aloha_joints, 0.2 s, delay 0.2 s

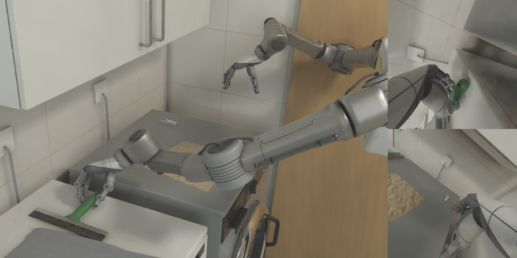R joints 32 62 -15 112 -128 83 -145, 595 -316 205, 0 0 -100, 100 0 0, 104, tips 9 -10 133, 25 112 135, 7 112 135, -11 113 131. L joints 54 33 -70 56 13 -63 53, 827 351 22, 4 57 -82, -99 -6 -9, 23, tips 16 -32 133, 25 -70 135, 7 -71 134, -11 -64 130. Torso joints 804. Camera 135 1238 787, 35 -83 -43, -91 -40 4
[0.951, 0.570, -1.220, 0.977, 0.222, -1.092, 0.926, 0.22, 0.016, -0.032, 0.133, 0.025, -0.070, 0.135, 0.007, -0.071, 0.134, -0.011, -0.064, 0.130, 0.556, 1.074, -0.269, 1.947, -2.232, 1.457, -2.523, 1.00, 0.009, -0.010, 0.133, 0.025, 0.112, 0.135, 0.007, 0.112, 0.135, -0.011, 0.113, 0.131, 0.804]

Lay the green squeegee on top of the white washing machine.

[0.954, 0.573, -1.216, 0.981, 0.235, -1.095, 0.915, 0.24, 0.016, -0.031, 0.133, 0.025, -0.071, 0.135, 0.006, -0.072, 0.134, -0.011, -0.064, 0.129, 0.556, 1.074, -0.268, 1.948, -2.232, 1.457, -2.522, 0.75, 0.012, 0.005, 0.134, 0.025, 0.096, 0.136, 0.006, 0.097, 0.135, -0.011, 0.098, 0.131, 0.804]
